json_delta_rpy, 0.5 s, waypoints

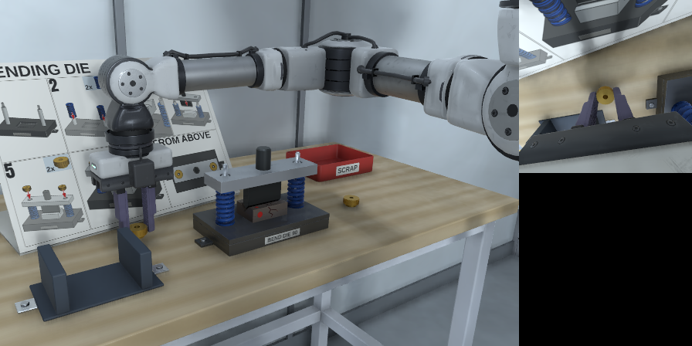R 663 308 752, 0 -2 -100, 4 -100 2, 29. Base. Camera 1 538 1061, 78 -54 -31, -56 -83 2

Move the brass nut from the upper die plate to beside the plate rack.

{"arm": {"position": {"x": -0.5, "y": 0.0, "z": -17.8}, "rotation": {"roll": 0.2, "pitch": 0.0, "yaw": -2.3}, "grip": 0.14}}
